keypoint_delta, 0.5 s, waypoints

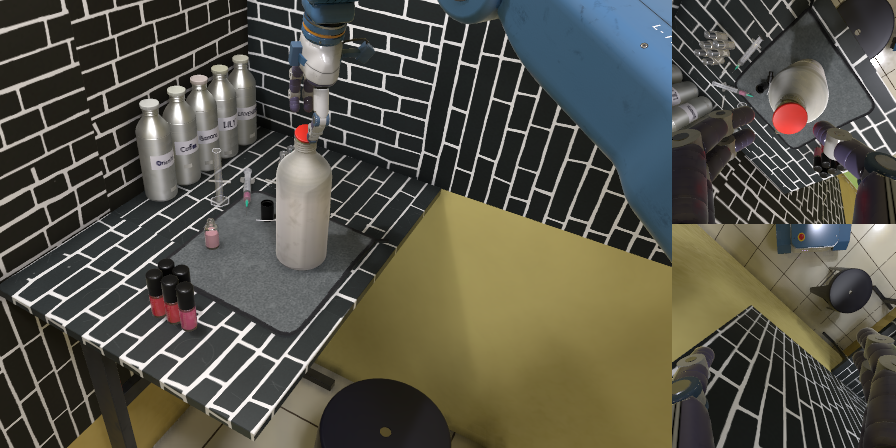R 594 260 783, 0 100 0, -96 0 -28, 126, tips 0 -75 146, 12 74 147, -12 74 147. L -17 415 815, -11 97 21, 28 23 -93, 54, tips 0 36 145, 12 -35 147, -12 -35 147. Camera 703, 4 61 80, 100 -7 0

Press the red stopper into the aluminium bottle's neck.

R500500500 L501521501500502496498500505t500500500i500500500m500500500
